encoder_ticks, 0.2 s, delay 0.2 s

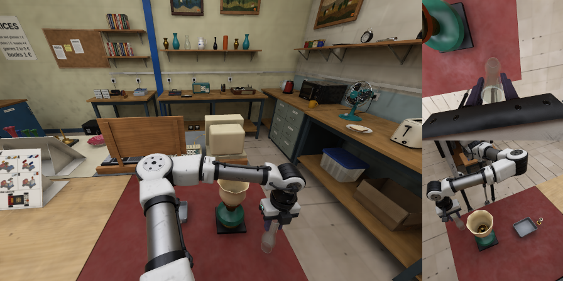R joints -22 100 89 123 -99 -86 -100, 551 -261 979, 0 0 -100, 0 -100 0, 35. Torso joints 680. Base. Camera 260 -10 1498, 87 -10 -49, -11 -99 0
1800,3185,3058,3442,921,1073,907,35,680,0,0,2048

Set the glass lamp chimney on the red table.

1799,3175,3073,3447,938,1081,904,31,680,0,0,2048
